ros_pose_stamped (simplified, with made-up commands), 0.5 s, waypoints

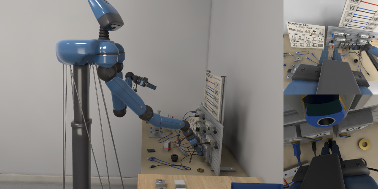R 683 36 69, 52 0 -85, 1 -100 1, 14. L 373 467 449, 92 -13 -37, -14 -99 0, 19. Base. Camera 286 -1824 785, -1 99 -17, 100 1 3
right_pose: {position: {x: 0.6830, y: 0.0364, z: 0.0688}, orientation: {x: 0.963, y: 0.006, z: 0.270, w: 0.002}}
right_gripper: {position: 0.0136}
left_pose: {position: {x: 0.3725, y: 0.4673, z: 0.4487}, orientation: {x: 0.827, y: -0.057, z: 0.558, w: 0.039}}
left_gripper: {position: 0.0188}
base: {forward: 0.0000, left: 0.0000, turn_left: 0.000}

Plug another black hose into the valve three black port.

right_pose: {position: {x: 0.6827, y: 0.0358, z: 0.0693}, orientation: {x: 0.958, y: 0.005, z: 0.285, w: 0.000}}
right_gripper: {position: 0.0000}
left_pose: {position: {x: 0.3770, y: 0.4673, z: 0.4473}, orientation: {x: 0.828, y: -0.057, z: 0.557, w: 0.039}}
base: {forward: 0.0011, left: 0.0000, turn_left: 0.000}
